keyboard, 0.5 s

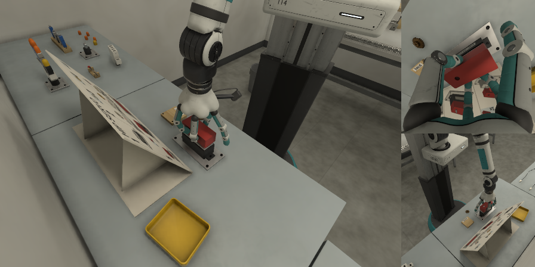R 1 428 422, -2 100 4, -72 1 -69, 43, tips 0 -30 147, 89 -29 145, 18 24 145, -17 23 145, -90 -29 145. Base. Camera 1334, 2 73 69, 100 -3 0

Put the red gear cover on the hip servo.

> a2 e1 x15 ring -1 0 1
